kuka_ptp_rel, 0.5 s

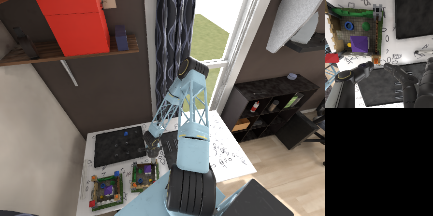R joints 48 72 31 132 55 -37 -53, 443 -109 157, 3 -4 -100, 82 -56 4, 26, tips 0 -26 176, 30 124 157, 0 23 178, -30 125 157. Torso joints 774. Base. Camera 3 153 1217, 55 -43 -72, -62 -79 0

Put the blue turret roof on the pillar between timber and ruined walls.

PTP_REL {A1 -6.22, A2 -1.53, A3 -0.23, A4 -8.48, A5 13.11, A6 5.11, A7 -9.39}
GRIP(26.8)
SET_thumb({thumb_x 0.0, thumb_y -1.4, thumb_z 0.5})
SET_middle({middle_x 0.0, middle_y 1.4, middle_z 0.5})
